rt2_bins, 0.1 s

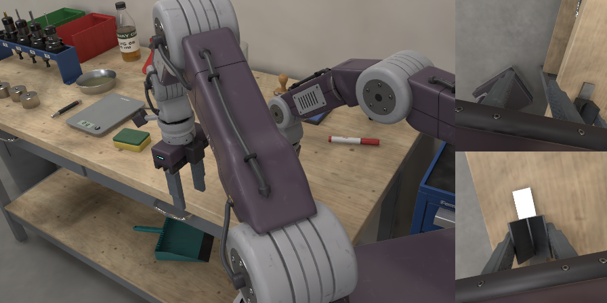R 542 98 931, 14 14 -98, 71 -71 0, 50. L 489 279 1033, 0 0 -100, 71 -71 0, 55. Camera -247 274 1642, 81 -9 -57, -17 -98 -9

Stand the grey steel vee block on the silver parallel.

0 128 128 128 128 128 128 64 128 128 128 128 128 128 128
